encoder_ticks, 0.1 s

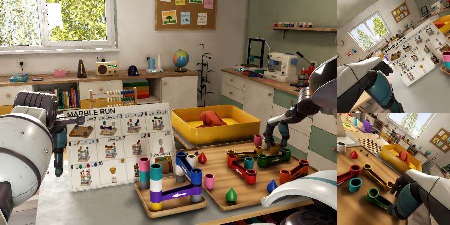R joints 147 76 -109 114 68 -62 47, 735 -419 89, 0 0 -100, 100 -6 0, 34, tips 21 31 153, 34 85 155, 9 85 155. L joints 116 74 -62 101 81 -60 12, 807 445 205, 20 -6 -98, -94 26 -21, 119, tips 22 14 152, 30 -130 154, 6 -130 154. Torso joints 270. Camera -97 578 604, 83 -47 -29, -49 -87 1
3717,2915,811,3343,2824,1348,2584,34,21,31,153,34,85,155,9,85,155,3365,2886,1343,3192,2967,1369,2185,119,22,14,152,30,-130,154,6,-130,154,270

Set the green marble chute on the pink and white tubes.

3692,2915,807,3343,2801,1369,2597,34,21,31,153,34,84,155,9,85,155,3365,2885,1343,3192,2967,1369,2185,119,22,14,152,30,-130,154,6,-130,154,270
